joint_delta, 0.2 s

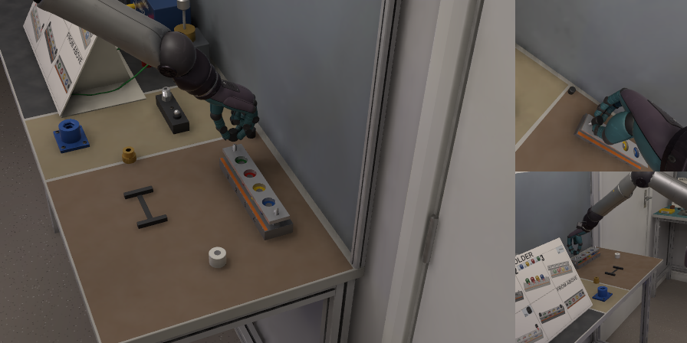R joints -30 64 -35 73 -111 -22 137, 726 124 89, 0 0 -100, 99 10 0, 11, tips 15 33 124, 23 61 125, 6 58 126, -10 42 56, -22 42 51. Torso joints 779. Base. Camera 391 -1077 1021, 24 73 -64, 95 -30 1

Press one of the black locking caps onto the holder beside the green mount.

R506511507492506506493489t500509498i499495499m500495498r500500500l501500500 B500500500
